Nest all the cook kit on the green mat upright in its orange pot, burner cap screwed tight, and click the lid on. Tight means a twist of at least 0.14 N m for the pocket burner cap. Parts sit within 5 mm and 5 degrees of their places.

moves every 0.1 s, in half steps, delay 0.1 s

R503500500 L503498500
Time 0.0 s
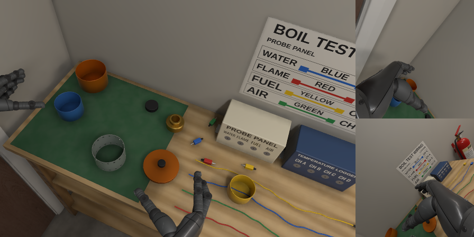C555 R505632305470518594595503530096t515488623i521606624m504606625r487607622l472604602e524691224 L415649374575522562562509422096t515512623i521394624m504394625r487393622l472396602e379707285

B504496495
B513488482
B523479470
R517502499 B527476465
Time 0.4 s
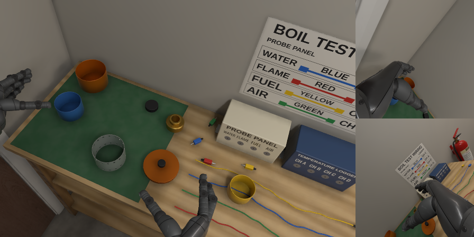C555 R510632303473518595596502527096t515488623i521606624m504606625r487607622l472604602e527691222 L422649375577522560560508420096t515512623i521394624m504394625r487393622l472396602e383707286

B521481473
hold
hold
hold
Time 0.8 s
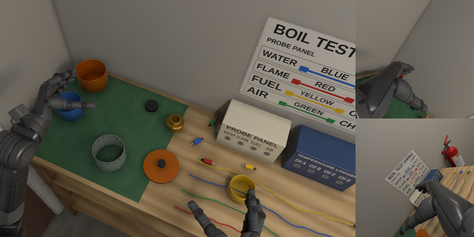C555 R530633299478518596598504521096t515488623i521606624m504606625r487607622l472604602e538691216 L447649376580523555554509417096t515512623i521394624m504394625r487393622l472396602e399707291

hold
hold
hold
hold
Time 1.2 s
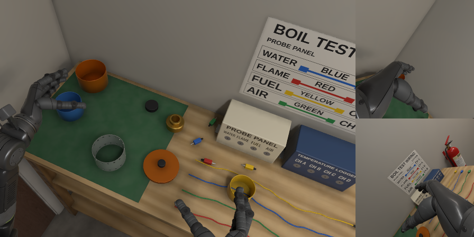C555 R526632299479518596598503521096t515488623i521606624m504606625r487607622l472604602e537691216 L443649376581522555554509417096t515512623i521394624m504394625r487393622l472396602e398707290

hold
hold
hold
hold
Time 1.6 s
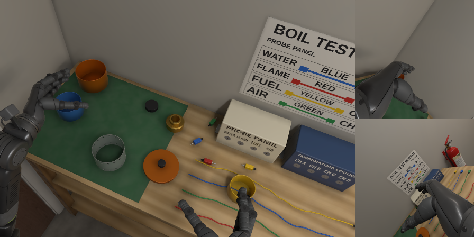C555 R526632299478518596598503521096t515488623i521606624m504606625r487607622l472604602e537691216 L443649376580522555555509417096t515512623i521394624m504394625r487393622l472396602e398707290

hold
Li499500500m500510500r500504501
Li497500500m500534493r500524499l501512505
Li495500500m501555471r501558481l505543504
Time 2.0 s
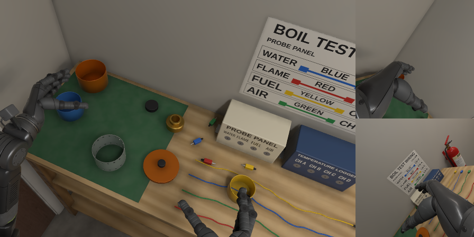C555 R526632299478518596598503521096t515488623i521606624m504606625r487607622l472604602e537691216 L443649376580522555555509417096t515512623i521394624m504400625r487396622l472396602e398707290

Li495500500m502548457r502559455l507562480
Lm502526462r503537451l505549456
Ll503521459
Lm500502493l501502478
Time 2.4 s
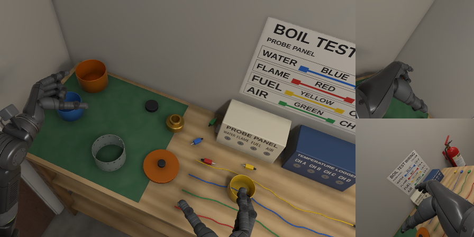C555 R526632299478518596598503521096t515488623i521606624m504606625r487607622l472604602e537691216 L443649376580522555555509417072t515512623i515395624m506456581r490460576l479462574e398707290

Lm500500495r500500497l500499492
Lr500500498
Lr500500498l500499497
L503508497496504505500r500500498
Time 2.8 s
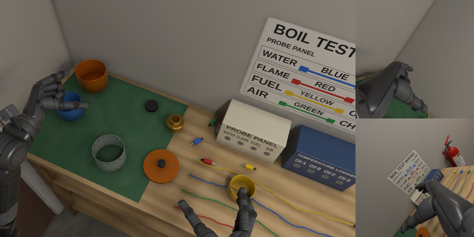C555 R526632299478518596598503521096t515488623i521606624m504606625r487607622l472604602e537691216 L443649376580522555555509417072t515512623i515395624m506456575r490461569l478461561e398707290

L505518494492508509500r500500498
L506530490488512516500
L508538488486516522500
L509546487483520525500r500499499
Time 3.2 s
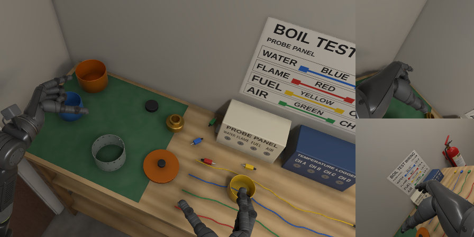C555 R526632299478518596598503521096t515488623i521606624m504606625r487607622l472604602e537691216 L443655374581534547547508412072t515512623i515395624m506456575r490461567l479460559e392705290

L510548485483522525500
L510550485485522527500
L510550485486522528500
L513550485488522529500
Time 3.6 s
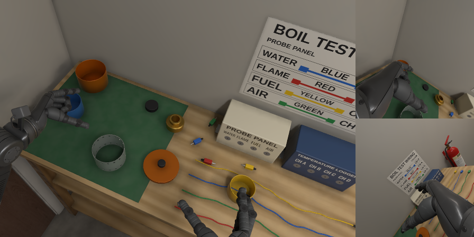C555 R526632299478518596598503521096t515488623i521606624m504606625r487607622l472604602e537691216 L445665371580550532534505406072t515512623i515395624m506456575r490460566l479460559e385702290

L513550485488522529500
L513552485488520529500e461470511
L515552486490520531500
L516556485492522530500
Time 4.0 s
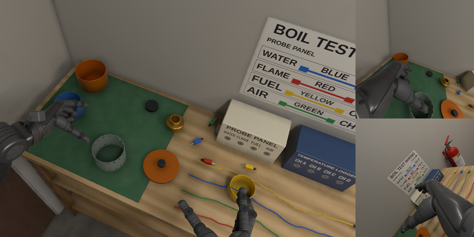C555 R526632299478518596598503521096t515488623i521606624m504606625r487607622l472604602e537691216 L447676368572568516520503402072t515512623i515395624m506456575r490460566l479460559e378697291

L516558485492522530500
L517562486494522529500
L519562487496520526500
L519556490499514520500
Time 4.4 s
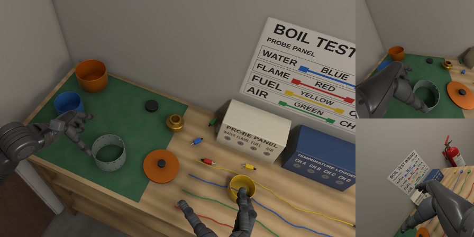C555 R526632299478518596598503521096t515488623i521606624m504606625r487607622l472604602e537691216 L449689364558581503504501400072t515512623i515395624m506456575r490460566l479460559e373693293

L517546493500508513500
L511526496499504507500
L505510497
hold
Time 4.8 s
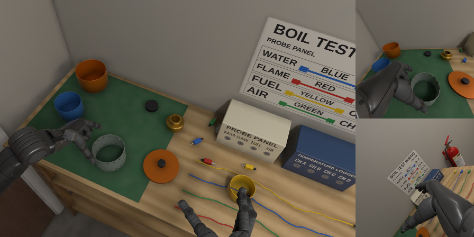C555 R526632299478518596598503521096t515488623i521606624m504606625r487607622l472604602e537691216 L451697363551586499498500400072t515512623i515395624m506456575r490460566l479460559e372692293

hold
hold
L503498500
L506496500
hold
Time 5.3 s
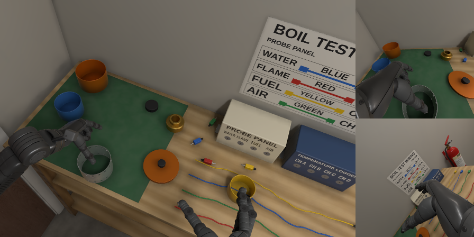C555 R526632299478518596598503521096t515488623i521606624m504606625r487607622l472604602e537691216 L451697363551586499498500400072t515512623i515395624m506456575r490460566l479460559e372692294

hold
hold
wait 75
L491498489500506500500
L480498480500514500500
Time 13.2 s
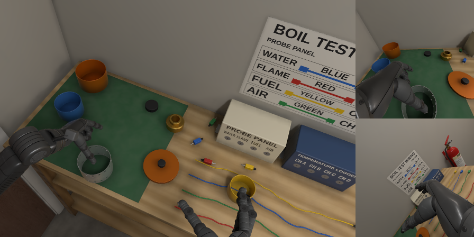C555 R526632299478518596598503521096t515488623i521606624m504606625r487607622l472604602e537691216 L451697363551586499498500400072t515512623i515395624m506456575r490460566l479460559e372692294

L468500470500520500500
L465502467501522498500
L471508470500520500500
L484516476500516500500
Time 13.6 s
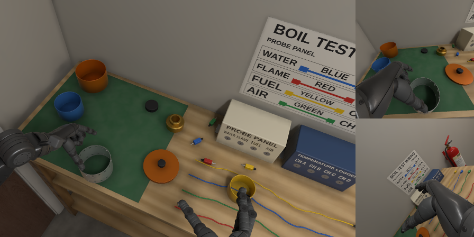C555 R526632299478518596598503522096t515488623i521606624m504606625r487607622l472604602e537691216 L444698356551586492483500401072t515512623i515395624m506456575r490460566l479460559e366689284

L499524486500510500500
L509528492
L520526496
L525522495
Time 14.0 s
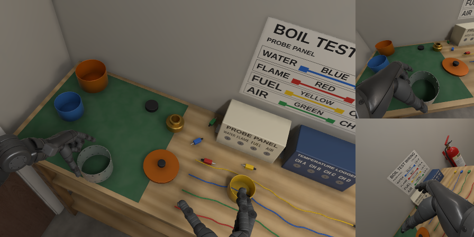C555 R526632299478518596598503521096t515488623i521606624m504606625r487607622l472604602e537691216 L444702354551586489479500402072t515512623i515395624m506456575r490460566l479460559e365689281

L526514494
L526506494
hold
L510498498
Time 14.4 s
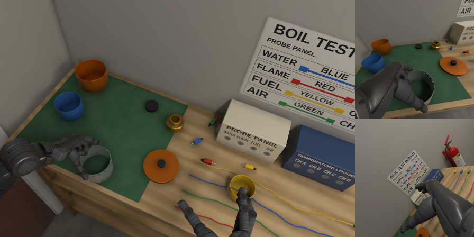C555 R526632299478518596598503521096t515488623i521606624m504606625r487607622l472604602e537691216 L449705353551586489479500402072t515512623i515394624m506456575r490460566l479460559e368692282

hold
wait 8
Lt500496501i500510502
Li500511502
Li500504501
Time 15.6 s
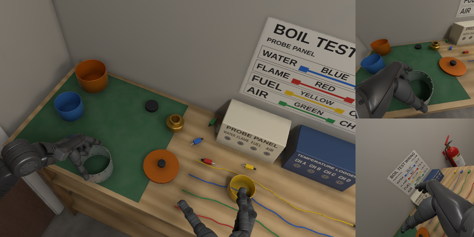C555 R526632299478518596598503521096t515488623i521606624m504606625r487607622l472604602e537691216 L449705353551586489479500402070t515511623i515397624m506456575r490460566l479460559e368692282

Lt500489503i500506502m500500499r500500499
Lt500481504i500513503m500500497r500500497l500500498
Lt500477504i500521503
Li501521503m500500497r500500497l501500497
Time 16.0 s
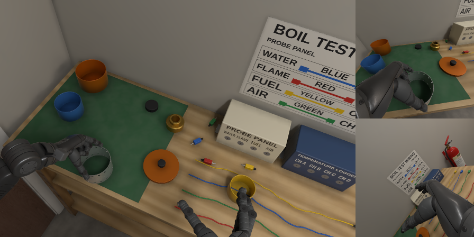C555 R526632299478518596598503521096t515488623i521606624m504606625r487607622l472604602e537691216 L449705353551586489479500402067t515510624i515399625m506456573r490460565l479460558e368692282

Lm500500497r500500497
Lm500500497r500500497l501499498
Lm500500497r500500497l500500498
L503500500
Lm500500497r500500497l500500498
L503484500
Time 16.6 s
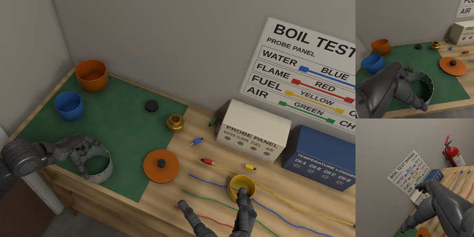C555 R526632299478518596598503521096t515488623i521606624m504606625r487607622l472604602e537691216 L449705353551586489479500402067t515510624i515399625m506456568r490460560l479460555e368692282

L503462500m500500497r500499498l500499498
L502432507500498500500e490478542
L501412514500496500500m500499498r500499499l500499498
L495414543500484500500
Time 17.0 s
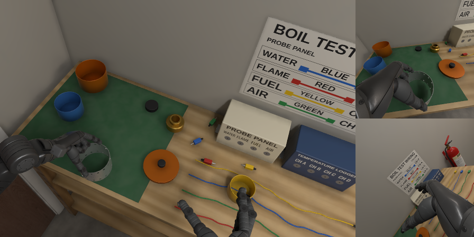C555 R526632299478518596598503521096t515488623i521606624m504606625r487607622l472604602e537691216 L449699353551586489480500402067t515509624i515399625m506456565r490459558l478459552e367690286

L488434572500472500500i500520503m500499499r499499499l500499499
L483460596500464500500
L482480603500462500500
L482492603500460500500r500499499
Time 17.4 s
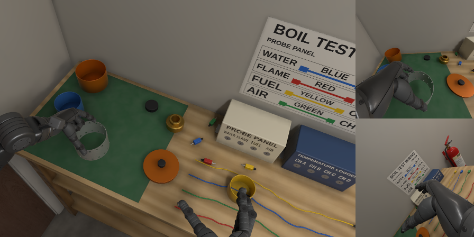C555 R526632299478518596598503521096t515488623i521606624m504606625r487607622l472604602e537691216 L447685366552585498495500400067t515509624i515399625m506455563r490458557l478458551e369686300

L482496603502460501500
L482498603502460501500e521476558
L484498605502458501500e523472559
L484500605500458500500e526470559
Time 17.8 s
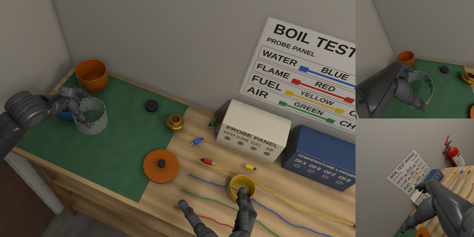C555 R526632299478518596598503521096t515488623i521606624m504606625r487607622l472604602e537691216 L443685388551586511522500403067t515509624i515399625m506455563r490458556l478458551e373682311

L482500603502460501500
L482500603502460501500
L484498605502458501500
L484498605502458501500
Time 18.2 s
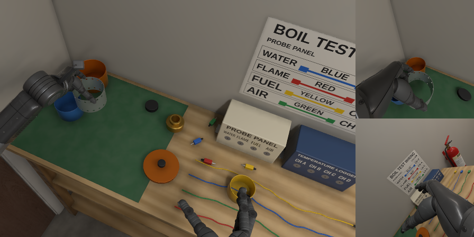C555 R526632299479518596598503521096t515488623i521606624m504606625r487607622l472604602e537691216 L439685409545586524548500412067t515509624i515399625m506455563r490458556l478458551e379676323

L484498605502460501500
L483498599502462501500
L486500590500464500500
L489500575501470498500
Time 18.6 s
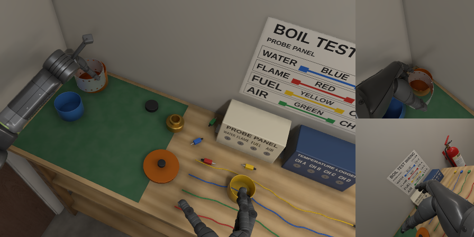C555 R526632299479518596598503521096t515488623i521606624m504606625r487607622l472604602e537691216 L434685433535586537572500431067t515509624i515399625m506455563r490458556l478458551e395668337

L494500559503476500500
L498498533
L502498510502496501500
hold
